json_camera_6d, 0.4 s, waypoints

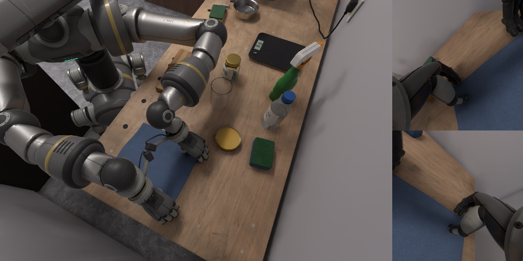R -85 215 583, 0 44 90, 82 51 -25, 29, tips 12 19 104, 17 61 105, 4 61 105, -10 60 102, -23 63 92. L -11 86 645, 0 43 90, -89 -41 19, 30, tips 13 -19 104, 17 -61 105, 4 -62 105, -10 -60 102, -23 -62 92. Camera 632, 1 -43 -90
{"right": {"position": [-0.085, 0.215, 0.583], "rotation": [0.571, -0.738, 0.358, 0.821, 0.512, -0.253], "gripper": 0.029, "thumb": [0.012, 0.019, 0.104], "index": [0.017, 0.061, 0.105], "middle": [0.004, 0.061, 0.105], "ring": [-0.010, 0.060, 0.102], "little": [-0.023, 0.063, 0.092]}, "left": {"position": [-0.011, 0.086, 0.645], "rotation": [-0.455, 0.802, -0.388, -0.891, -0.411, 0.194], "gripper": 0.030, "thumb": [0.013, -0.019, 0.104], "index": [0.017, -0.061, 0.105], "middle": [0.004, -0.062, 0.105], "ring": [-0.010, -0.060, 0.102], "little": [-0.023, -0.062, 0.092]}}

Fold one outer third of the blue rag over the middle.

{"right": {"position": [-0.088, 0.215, 0.586], "rotation": [0.572, -0.737, 0.361, 0.820, 0.505, -0.268], "gripper": 0.020, "thumb": [0.013, 0.025, 0.103], "index": [0.018, 0.057, 0.104], "middle": [0.004, 0.060, 0.104], "ring": [-0.010, 0.055, 0.102], "little": [-0.023, 0.057, 0.092]}, "left": {"position": [-0.014, 0.085, 0.648], "rotation": [-0.451, 0.805, -0.385, -0.892, -0.403, 0.202], "gripper": 0.022, "thumb": [0.013, -0.025, 0.103], "index": [0.017, -0.057, 0.105], "middle": [0.003, -0.059, 0.105], "ring": [-0.010, -0.056, 0.102], "little": [-0.023, -0.057, 0.092]}}
